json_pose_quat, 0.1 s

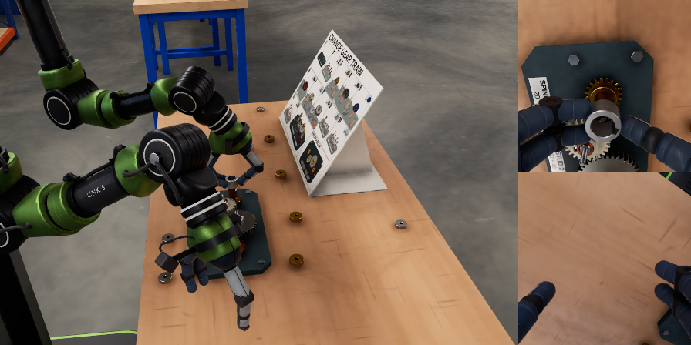R 453 -398 130, 0 -1 -100, -59 81 -1, 92, tips 0 -55 146, 12 54 147, -12 54 147. L 492 0 69, -1 0 -100, 99 -13 -1, 20, tips 0 19 130, 12 -19 131, -12 -17 131. Base. Camera 469 -949 698, 7 84 -53, 99 -10 -2
{"right": {"position": [0.453, -0.398, 0.130], "rotation": [0.001, -0.312, 0.950, -0.003], "gripper": 0.092, "thumb": [0.000, -0.055, 0.146], "index": [0.012, 0.054, 0.147], "middle": [-0.012, 0.054, 0.147]}, "left": {"position": [0.492, 0.000, 0.069], "rotation": [0.005, -0.751, -0.660, 0.003], "gripper": 0.020, "thumb": [0.000, 0.019, 0.130], "index": [0.012, -0.019, 0.131], "middle": [-0.012, -0.017, 0.131]}, "base": [0.000, 0.000, 0.000]}

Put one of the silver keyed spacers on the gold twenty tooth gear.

{"right": {"index": [0.012, 0.055, 0.147]}, "left": {"position": [0.492, 0.000, 0.066], "gripper": 0.005, "thumb": [0.000, 0.014, 0.128], "index": [0.012, -0.013, 0.128], "middle": [-0.012, -0.013, 0.129]}}
